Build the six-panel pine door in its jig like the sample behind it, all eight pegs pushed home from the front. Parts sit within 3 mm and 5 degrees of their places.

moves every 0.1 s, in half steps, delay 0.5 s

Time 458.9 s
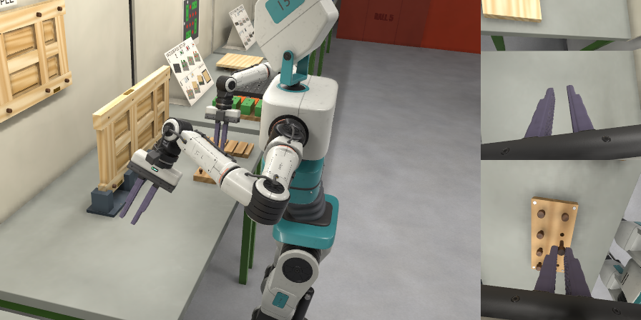C526 R494712694494597475597499475013e555640759 L441681525455587482411458519023e526640489

R462496511521466536500
R461500513523468537500e512500502
R460502515526468537500e511500501
R461504513529468536500
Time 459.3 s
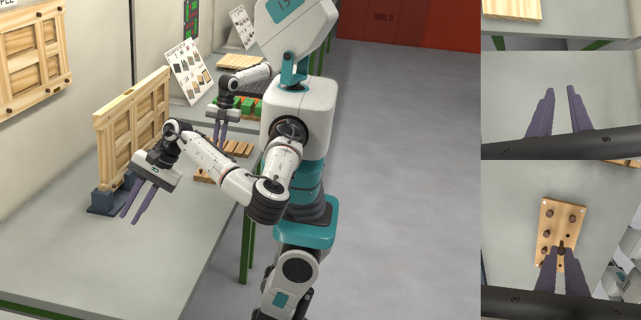C526 R491710695486597478598511484013e557639759 L441681525455587482411458519023e526641489

R461506513532470533500
R460506515532472533500
R460506515535474532500
R460508515538474531500
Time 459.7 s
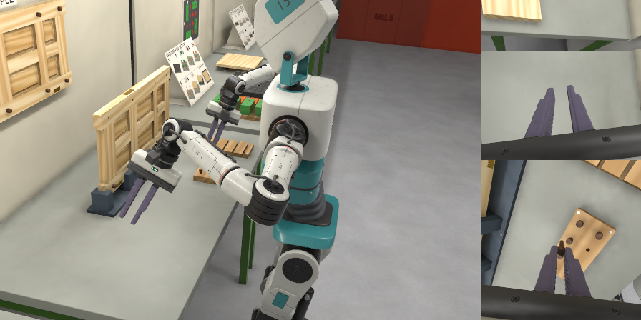C526 R482709698464592486592538512013e560640760 L440681525455587482411458519023e526640489

R458508516539476530500
R457508518541478529500
R457508518542480527500
R456508515545482526500
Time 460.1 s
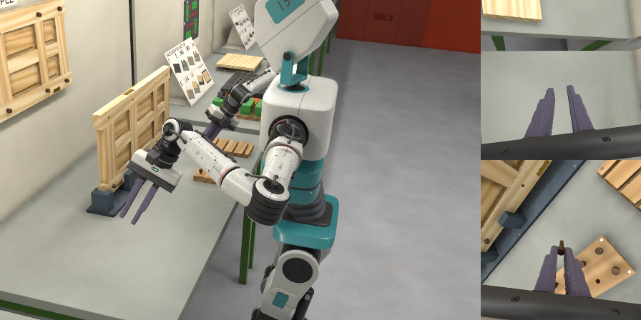C526 R473710702441580497571554546013e560642760 L441681525455587482411458519023e526640489

R455508517546484525500
R452506517546486525500
R449506518549488524500e452524483
R448506517549490524500
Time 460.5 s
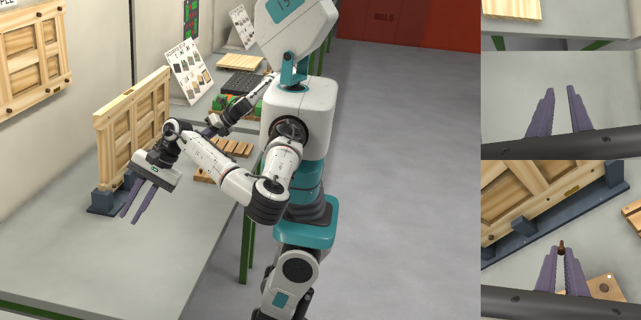C526 R463712705424565507548548573013e556647759 L441681525455587482411458519023e526640489

R446502516544492519500
R454502514537494515500
R473500508520498509500
hold
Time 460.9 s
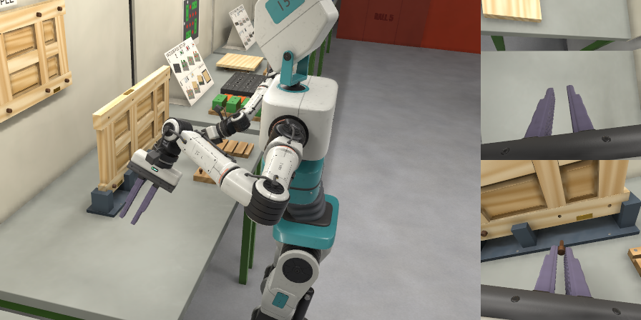C526 R454714708414548515533530590013e549652757 L441681525455587482411458519023e526640489

R499498502500500500500
hold
R497500501
R487500502
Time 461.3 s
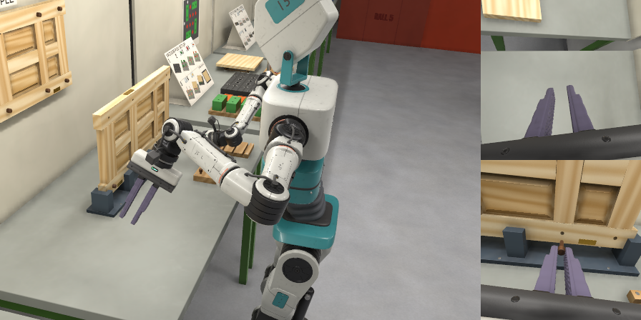C526 R443715712407528522524502597013e539657752 L440681525455587482411458519023e526640489

R477500506
R475500505
R479500505
R485500503
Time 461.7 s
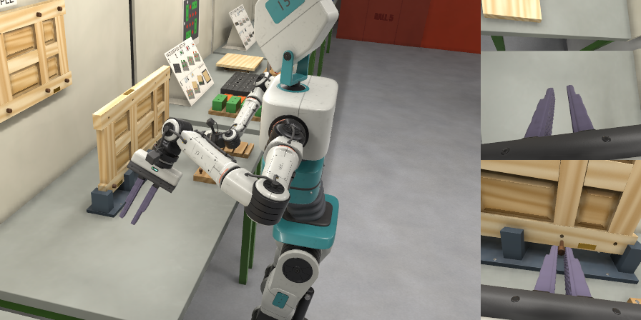C526 R442714712406526523524500597013e539658752 L441681525455587482411458519023e526640489

R486498504
R484498505
R479500505
R478500507
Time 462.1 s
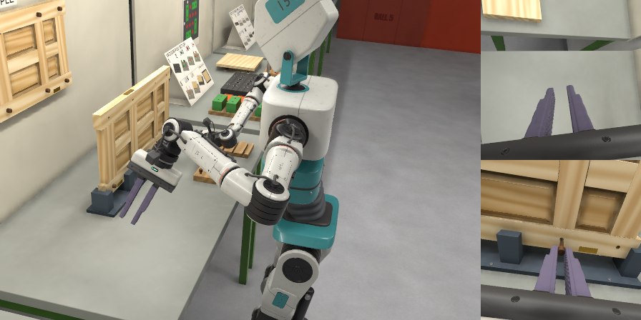C526 R437714713406526523524500597013e537658751 L440681525455587482411458519023e526640489

R481500506
R485500503
R489500503
hold
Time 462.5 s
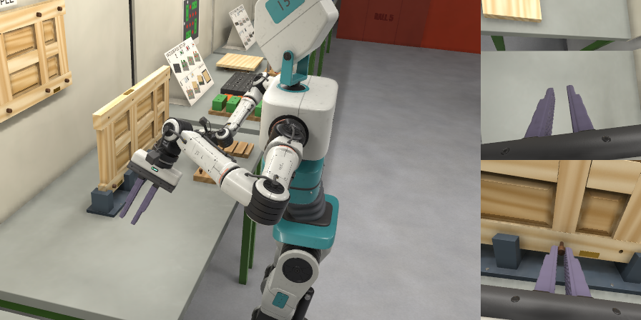C526 R434714714406526523524500597013e536657750 L441681525455587482411458519023e526640489

hold
R495500502500500500510
hold
hold
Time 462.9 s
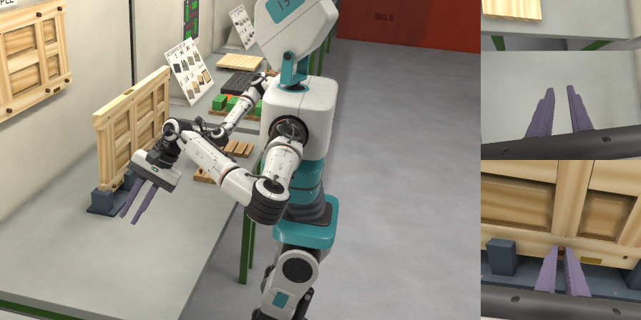C526 R430714715406526523524500597012e534657749 L441681525455587482411458519023e526640489

hold
hold
hold
R500498504
R529492497496502498500e513490509
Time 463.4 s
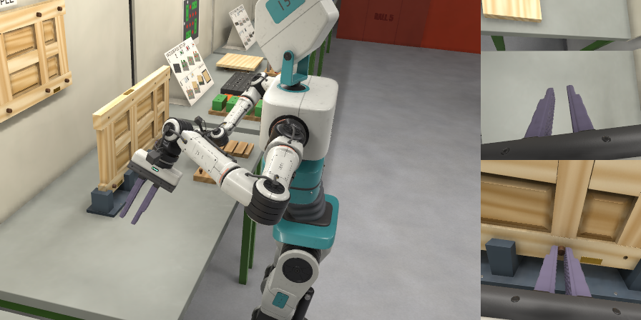C526 R430714715406526523524500597012e534657749 L441681525455587482411458519023e526640489

R561486487488502496500e533484520
R575488483474504489500e548476528
R570490488459506483500
R563494488454508480500
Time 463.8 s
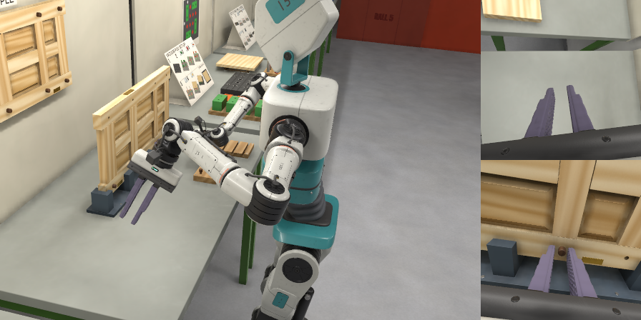C526 R430714715406526522523500597022e534658749 L441681525455587482411458519023e526640489

R560494489452510479500
R555494491453512477500
R552496492456514476500
R550496491456516476500
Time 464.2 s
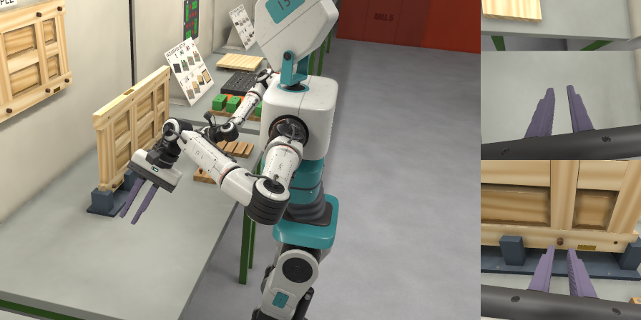C526 R443712712409535521526512596023e540654753 L441681525455587482411458519023e526640489

R549498492457518475500
R547498493460520474500
R546498495461522472508
R547500493463524471500
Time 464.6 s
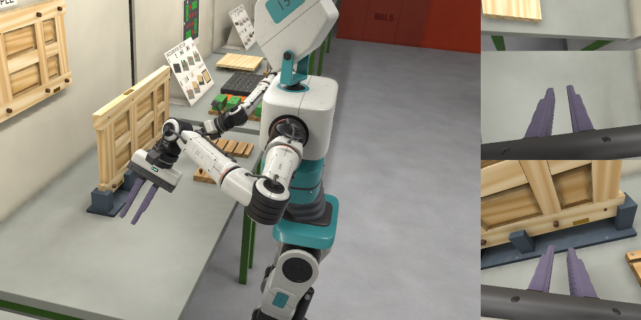C526 R456710711417555512538539583023e553648758 L441681525455587482411458519023e526640489

R547500493464526469509
R546502495467526469500
R546502495467528469500
R544504494470530468500
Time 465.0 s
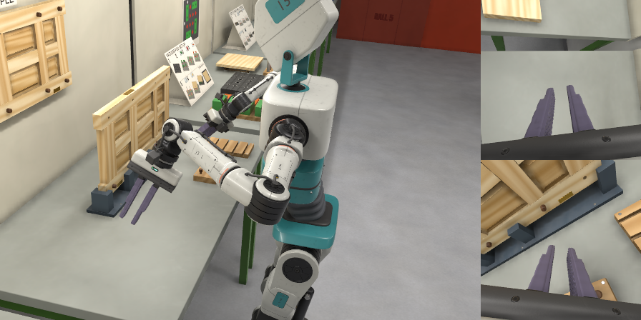C526 R466710709431572503558554561023e563643760 L441681525455587482411458519023e526640489

R544506494473530465500
R544508494474530463500
R543510496476530464500
R543512496480532465500
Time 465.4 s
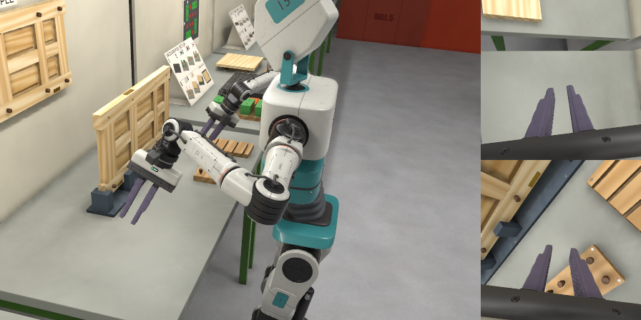C526 R477710708448585493580551533032e568641760 L441681525455587482411458519023e526640489

R541518495483532464500
R537524495484528466500e484496500
R530526495487524473500 Le499502502
R517516498495514484500
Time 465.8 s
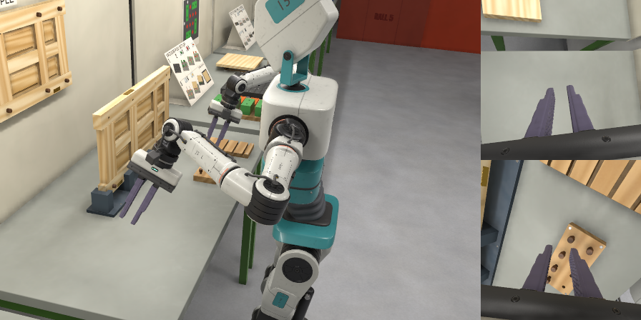C526 R486711707470594484595531503032e568640760 L440681525455587482411458519023e526640489

hold
hold
hold
R502514501e497498501
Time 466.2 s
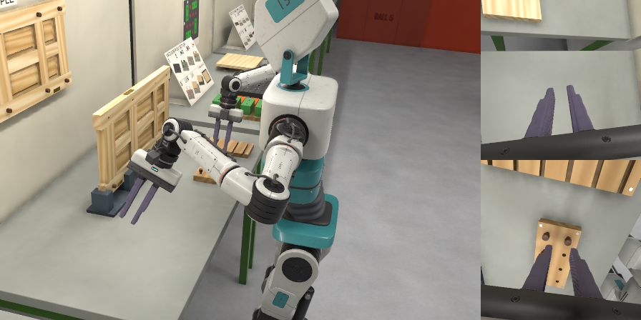C526 R495715706490597476598505479032e566640760 L440681525455587482411458519023e526640489

R502526501e496498500
R499530502
R500526500
R500516500498500499500
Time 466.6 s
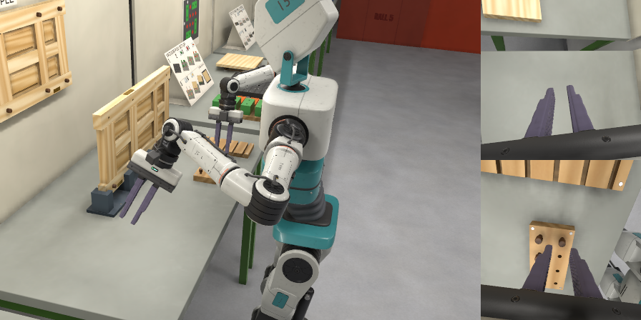C526 R496716705493597476597500475032e565640760 L441681525455587482411458519023e526640489

hold
hold
R500500500502500501468
hold
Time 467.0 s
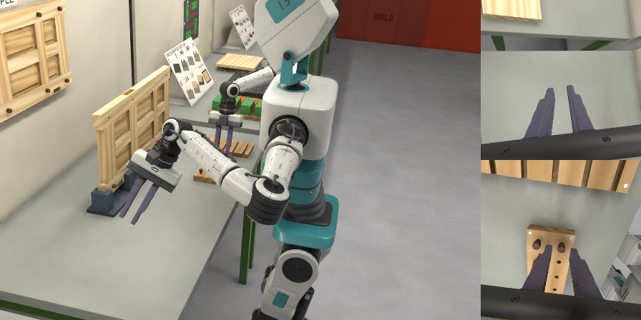C526 R496722706493597476597500475032e564640760 L440681525455587482411458519023e526640489

hold
hold
hold
hold
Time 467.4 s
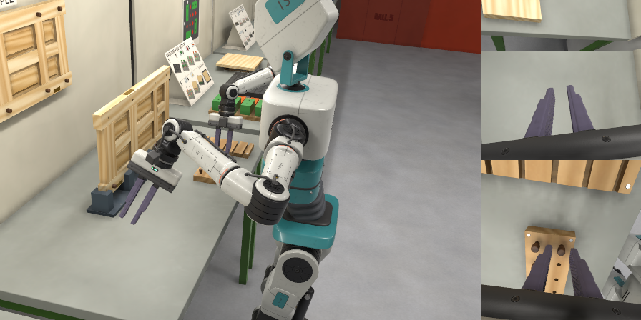C526 R496723706494597475597500475032e563641760 L441681525455587482411458519023e526640489

R500496500
R500480500
R500460500
R500450500
R500452500
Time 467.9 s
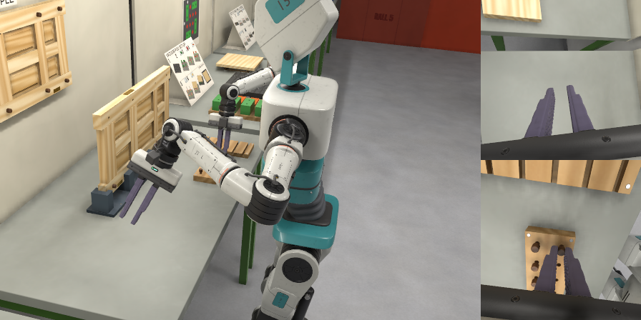C526 R496723706494597476597500475013e563641760 L441681525455587482411458519023e526640489

R500470500
hold
hold
hold
